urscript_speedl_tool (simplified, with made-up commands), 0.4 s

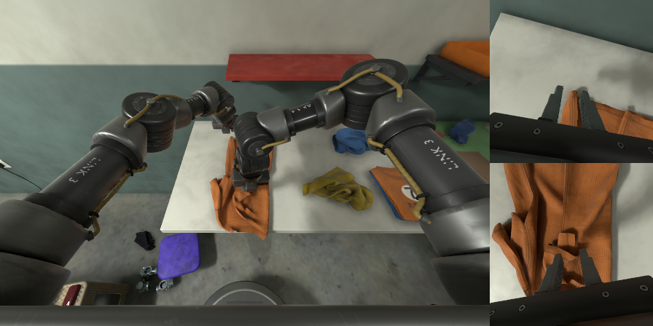R 15 530 347, -2 98 21, 100 0 8, 27. L -79 517 666, 0 82 57, 100 0 1, 28. Base. Head 0 49. Camera 1393, 0 75 66, 100 0 0

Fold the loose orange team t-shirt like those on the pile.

right: speedl(in_tool([-0.017, 0.000, 0.071, -0.01, -0.02, 0.02]), a=5)
right: rq_move(203)
left: speedl(in_tool([0.000, 0.000, 0.000, 0.00, 0.00, 0.00]), a=5)
left: rq_move(189)
set_base([0.000, 0.000, 0.000])
set_head([0.00, 0.00])
